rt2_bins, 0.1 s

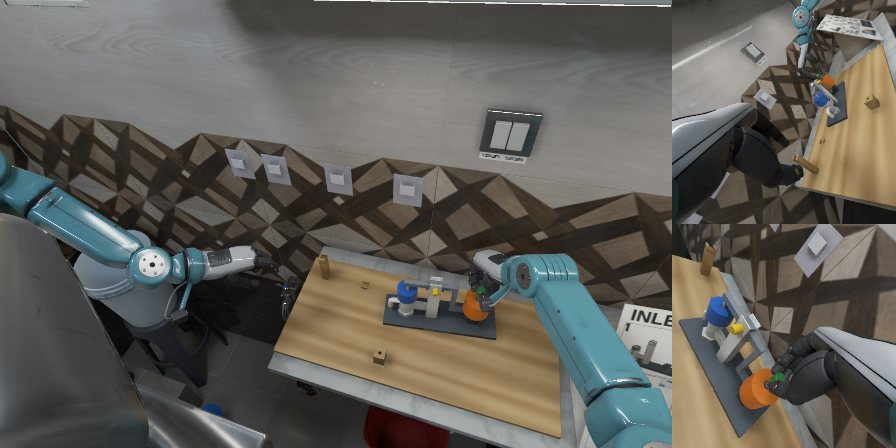R 553 -345 140, 1 1 -100, 87 50 1, 8, tips 15 35 124, 24 56 125, 7 59 125. L 427 82 199, 36 -22 -91, -57 71 -40, 20, tips 15 -23 124, 15 -72 126, 7 -43 74. Base. Camera 57 -273 848, 62 29 -73, 33 -94 -9

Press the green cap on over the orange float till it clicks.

0 128 128 126 128 128 128 255 128 128 128 128 128 128 128 128 128 128 128 128 128 128 128 201 128 128 128 128 128 128 128 128 128 128 128 128
